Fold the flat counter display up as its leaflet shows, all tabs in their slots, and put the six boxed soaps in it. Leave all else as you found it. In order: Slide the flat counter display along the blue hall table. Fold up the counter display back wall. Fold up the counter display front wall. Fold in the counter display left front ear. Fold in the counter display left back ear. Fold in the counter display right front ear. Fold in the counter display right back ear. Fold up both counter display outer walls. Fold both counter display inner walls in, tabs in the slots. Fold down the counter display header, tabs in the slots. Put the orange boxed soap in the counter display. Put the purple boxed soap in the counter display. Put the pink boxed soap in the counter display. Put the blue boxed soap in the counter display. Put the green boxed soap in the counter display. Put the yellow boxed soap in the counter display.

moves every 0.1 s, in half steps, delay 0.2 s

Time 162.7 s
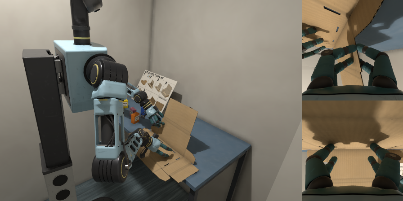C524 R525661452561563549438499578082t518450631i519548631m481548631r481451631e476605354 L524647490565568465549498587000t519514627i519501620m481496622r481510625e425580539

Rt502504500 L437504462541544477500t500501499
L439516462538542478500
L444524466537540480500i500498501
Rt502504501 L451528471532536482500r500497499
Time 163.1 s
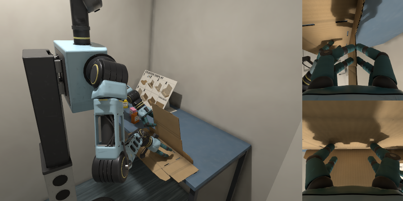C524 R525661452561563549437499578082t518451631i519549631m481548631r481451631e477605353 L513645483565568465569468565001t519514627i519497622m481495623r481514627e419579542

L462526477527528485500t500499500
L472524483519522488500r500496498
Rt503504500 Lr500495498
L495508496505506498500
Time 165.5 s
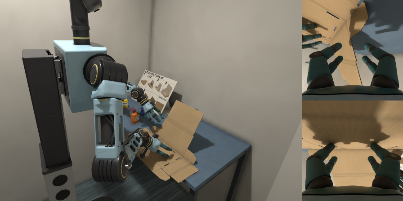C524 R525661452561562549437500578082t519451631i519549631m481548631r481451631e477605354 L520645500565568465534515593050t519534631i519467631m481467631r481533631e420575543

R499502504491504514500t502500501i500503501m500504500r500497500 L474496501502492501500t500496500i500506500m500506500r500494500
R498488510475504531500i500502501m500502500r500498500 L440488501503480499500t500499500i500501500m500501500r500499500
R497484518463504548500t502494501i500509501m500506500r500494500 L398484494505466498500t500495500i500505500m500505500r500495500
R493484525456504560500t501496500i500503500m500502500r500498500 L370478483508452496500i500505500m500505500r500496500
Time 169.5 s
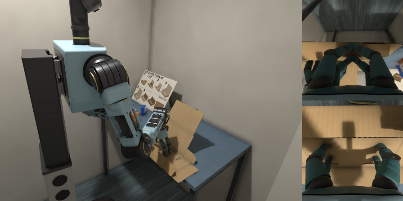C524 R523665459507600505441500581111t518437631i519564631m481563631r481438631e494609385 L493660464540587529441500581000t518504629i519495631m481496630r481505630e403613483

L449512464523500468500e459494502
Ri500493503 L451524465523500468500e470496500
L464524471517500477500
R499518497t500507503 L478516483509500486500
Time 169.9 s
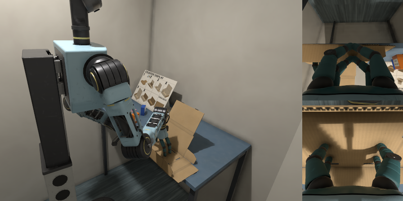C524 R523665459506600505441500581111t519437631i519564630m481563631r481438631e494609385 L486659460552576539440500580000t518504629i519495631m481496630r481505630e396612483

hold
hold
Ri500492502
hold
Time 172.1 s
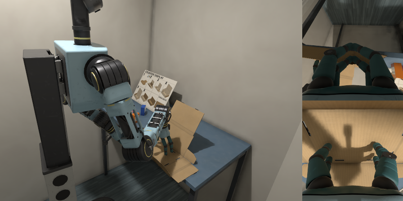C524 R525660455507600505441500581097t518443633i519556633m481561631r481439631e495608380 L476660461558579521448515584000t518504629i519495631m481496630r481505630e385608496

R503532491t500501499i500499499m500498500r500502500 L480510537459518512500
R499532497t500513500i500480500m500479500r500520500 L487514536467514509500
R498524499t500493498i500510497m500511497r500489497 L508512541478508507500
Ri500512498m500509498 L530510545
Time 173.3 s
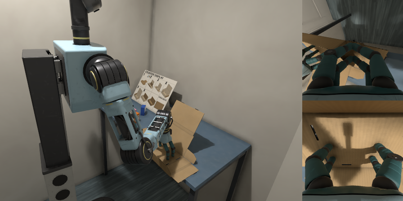C524 R527664450509600505441501580098t518446631i519560630m481553631r481447631e495608376 L485659477544587480455541579000t518504629i519495631m481496630r481505630e394599522

R500514494i500498501 L551490459487500517500
Ri500497501 L538496455490500515500
Ri500495501 L526500454494500511500
Ri500494501 L517502461495500507500
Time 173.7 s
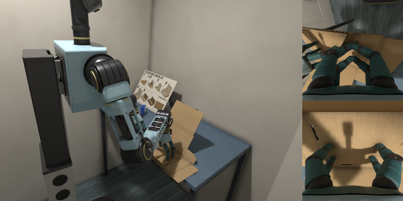C524 R527664450509600505440501580099t519446631i519561630m481553631r481446631e495608376 L496657473535590473451542576000t518504629i519495631m481496630r481505630e407603519

Rt500498500i500492501 L508502479
Ri500491502 L500500500500500500500
Ri500489502 L486498525505500493500
Ri500488502 L471498543509500486500
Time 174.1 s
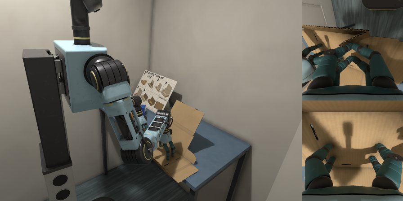C524 R527664450509600505441501580099t519446631i519561629m481553631r481446631e495608376 L499657467530590470449542575000t518504629i519495631m481496630r481505630e413605515

Ri500487503 L451504550513500481500
Rt500499500i500486503 L433506543517500478500
Rt500500501i500486503 L416498531517500478500
Ri500485503 L412482523515500482500
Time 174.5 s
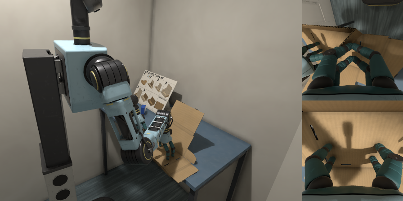C524 R527664450509600505441501581098t519445631i519559629m481553631r481446631e495608376 L495657473536589473451542576000t518504629i519495631m481496630r481505630e407603519

Rt500501501i500484503 L446470535510500491500
Ri500484503 L492464557504500500500
Ri500488502m500498500r500503500 L540464577500500504500
Rt500506501i500487502m500491501r500509501 L571468584499500508500
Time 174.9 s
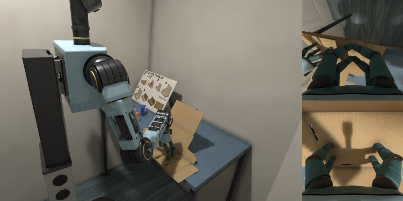C524 R527664450508600505441501581096t518445631i519557630m481553631r481446631e495608376 L482655479545587481456541580000t518504629i519495631m481496630r481505630e391597524

Rt500510501i500482502m500485501r500515501 L588474580499500508500
Rt500511501i500480502m500485501r500515501 L597478571499498508500
Rt500509501i500484502m500494501r500506501 L603482566499498508500
Rt500506501i500488502m500502500r500498500 L613490568499498508500
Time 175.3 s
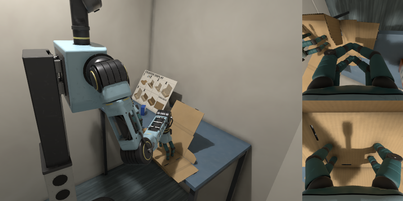C524 R527664450508600505441501581094t518446631i519557630m481547632r481453632e495608376 L490650492542589481454539580000t518504629i519495631m481496630r481505630e397593530

Rt501504501i500491502m500507500r500493500 L636504576500500506500
Rt501503501i500493502m500508500r500493500 L647524576502500507500
Rt500502500i500494501m500507499r500493499 L623558552502498507500
Ri500495501m500505499 L580582521502498507500
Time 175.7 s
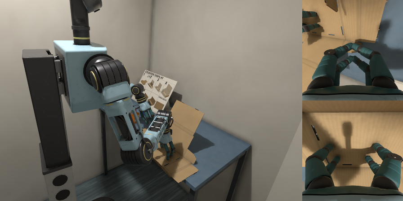C524 R527664449508600505441501581091t518448631i519555630m481542632r481458632e495608375 L509649504538590480452538579000t518504629i519495631m481496630r481505630e413594530

Rt500501500i500496501m500504499r500496499 L517570496
Rr500497500 L466540483
Ri500496501m500502500 L437512474
Rr500498500 L430494463
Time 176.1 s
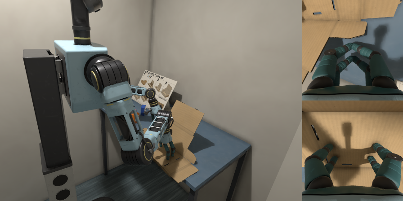C524 R528664449508600505441500580091t518448630i519555630m481549632r481451631e495608375 L524659511534592480450536579000t518504629i519495631m481496630r481505630e431594524

Ri500497501 L440488443
Rt500501501m500501500 L453486425
L474484409
L491484403
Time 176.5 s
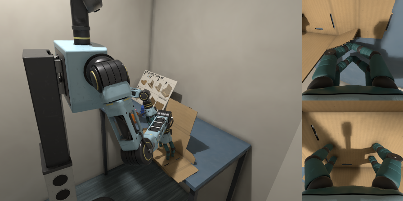C524 R527664449508600506441500580091t518447630i519554630m481551632r481449631e495608375 L514660505535592481450535579000t518504629i519495631m481496630r481505630e421596526

L506486408
L518488423
L526494437
L532498450
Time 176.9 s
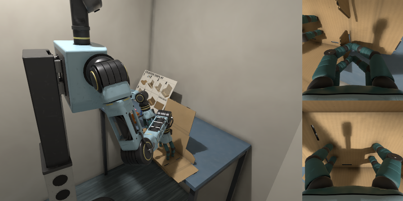C524 R527664449508600505441500580091t518447631i519554630m481551632r481449631e495608376 L511657491535592481450535579000t518504629i519495631m481496630r481505630e420599522

L535504464
L531506475
L518504487
L500498500
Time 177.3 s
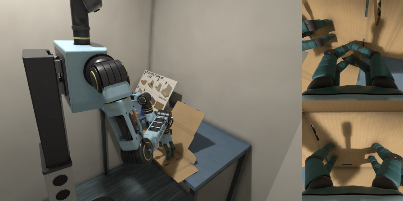C524 R527664449508600505441500580091t518447631i519554630m481551632r481449631e495608376 L516656482534592481450535579000t518504629i519495631m481496630r481505630e426601518

L478496519
L461496541
L458504566
L467506584
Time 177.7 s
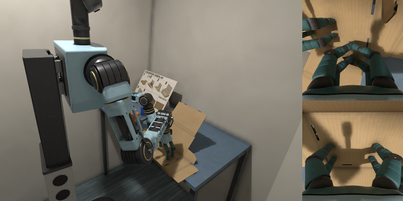C524 R527664449508600505441501580091t518447631i519555630m481551632r481449631e495608376 L517657481534592481450535579000t518504629i519495631m481496630r481505630e427601517

L489498598
L505488600
L511486573
hold
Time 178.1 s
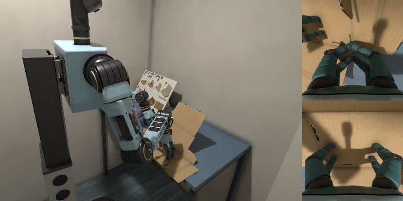C524 R527664449508600505441501581091t518447631i519554630m481551632r481449631e495608376 L511657494535592481450535579000t518504629i519495631m481496630r481505630e419598524

L504496512
hold
hold
hold
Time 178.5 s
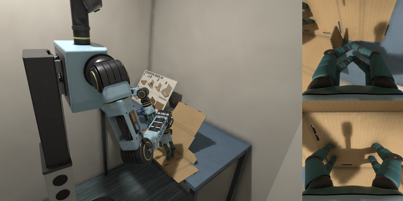C524 R527664449508600505441501580091t518447631i519554630m481551632r481449631e495608375 L512655503534592481450535579000t518504629i519495631m481496630r481505630e419596527

hold
hold
L500500496
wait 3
R500510496 L499498497
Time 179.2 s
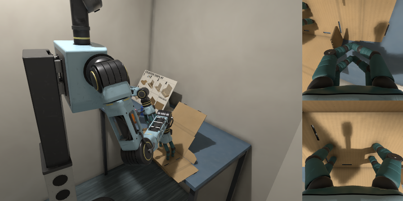C524 R527664449508600505441501580091t518447631i519554630m481551632r481449631e495608376 L512655503534592481450535579000t518504629i519495631m481496630r481505630e419596527

R499482497t500500501i500498501m500501500r500499500 L490484486503500503500t500475483i500539466m500538467r500462468
R499450497 L479466471508498507500t500489493i500522485m500521486r500479486
R502420494t500499500i500499501m500502500r500498500 L467450451512498513500t500513501i500491499m500490499r500510499
R504408484503500499500t500503499i500494500m500497499r500504499 L463444428515498516500t500509502i500491501m500491501r500508501
R505418457508500501500i500495500r500504500 L482454389517496517500t500519502i500480501m500480501r500520501
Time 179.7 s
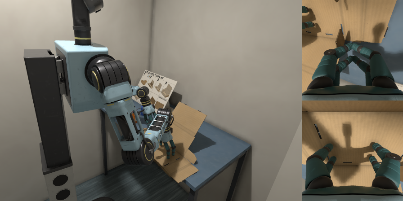C524 R528660449508600506441500581090t518447632i519553631m481552632r481448631e495608375 L511652500532593483449532580000t518505629i519495630m481495630r481505630e419596527

R506436427514498503500t500509500i500490500m500491500r500509500e489484421 L510470354517496517500t500507502i500490502m500490502r500509502
R504456393522496504500t500512500i500489500m500488500r500511500e467472377 L532488356515496516500t500515501i500482501m500483501r500517501
R501472370528494504500t500508500i500488500m500488500r500512500e450452349 L538504380515498516500t500504500i500494500m500495500r500505500
R498484367531492503500i500497500m500497500r500503500e440436345 L535520411515498516500t500515500i500484500m500484500r500516500
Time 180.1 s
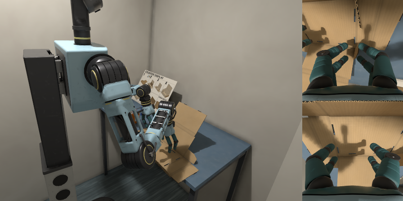C524 R529647442508599511441496580077t518453631i519546631m481547631r481454631e496606368 L509646482523597492445520581023t518521631i519481631m481480631r481519631e426597522

R497492375529492502500t500512500i500488500m500489500r500511500e435426360 L529538434516498514500t500503500i500496500m500496500r500504500
R491502388527494502500t500512500i500488500m500488500r500512500e426424383 L520562452514498514500t500513500i500486500m500486500r500514500
R483512396527494502500t500512500e416426405 L514582467512498513500t500521500i500478500m500478500r500522500
R461536398527494502500t500512500i500488500m500488500r500512500e396430425 L508584479509498510500t500521500i500478500m500478500r500522500
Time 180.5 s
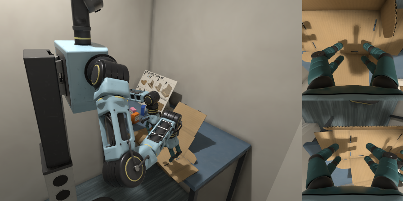C524 R529645421504596528438480576056t518464631i519536631m481537631r481464631e487597344 L515650467514599501442507581046t518531632i519469632m481469632r481530631e441598508

R440562403527494502500t500505500i500495500m500494500r500506500e388438445 L501572492t500514499m500484499
R438580432525496501500t500505500i500494500m500494500r500506500e408462472 L499554497i500493499
R452584467525496501500t500505500i500494500m500494500r500506500e446492497 L497538501
R494562500m500494500r500506500 L497522503
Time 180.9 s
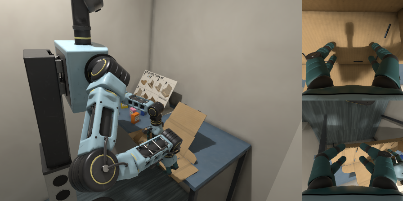C524 R523652405501590544436467569032t518476631i519524631m481524631r481476631e471586329 L517663464508600507441499581088t518552632i519448632m481448632r481551632e447597499

R530534518t500505500i500494500m500494500r500506500
R553506530502500501500t500505500i500494500m500494500r500506500 L497518503
R554490539499500504500t500505500i500494500m500494500r500506500 Li500498500
R544482553493500508500t500505500i500494500m500494500r500506500
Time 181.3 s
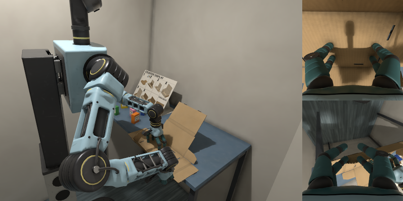C524 R522661404500585552435460565020t518482631i519518631m481518631r481482631e466586330 L517664464508600506441500581089t518553631i519448631m481447631r481553631e447598498

R534478564489500513500t500505500i500494500m500494500r500506500 Lt501500501
R523478575487500517500t500505500i500494500m500494500r500506500 Li500497500
R514480578487500519500t500505500i500494500m500495500r500506500
R502482575487500519500t500505500i500494500m500495500r500506500 Li500496500
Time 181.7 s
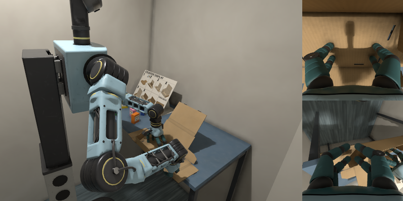C524 R529659413496587549437460566008t518488631i519511631m481511631r481489631e476591334 L517664464508600506441500581089t518554631i519449631m481447631r481553631e447598498

R491484569487500519500t500505500i500495500m500496500 Li500495500
R480490561489500517500t500505498i500496498m500494497r500508496 Lt501499500
R472496553490502515500t500517491i500481488m500477487r500524486
R468500539491500512500t500527483i500465473m500463472r500538471 Li500494500
